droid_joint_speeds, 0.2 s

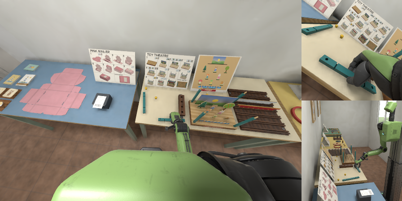R joints -16 1 98 -40 2, 405 -158 816, 10 1 -100, 100 -2 10, 17, tips 15 30 124, 24 61 126, 6 62 125, -10 41 63. Torso joints 858. Base. Camera 117 2 1597, 51 2 -86, 3 -100 0

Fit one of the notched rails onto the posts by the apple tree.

[0.00, 0.00, 0.00, 0.00, 0.00, 0.98, 0.000, 0.000, 0.000, 0.000, 0.000, 0.000, 0.000, 0.000, 0.000, 0.000, 0.000, -0.009, 0.009, 0.000, 0.000, 0.00]
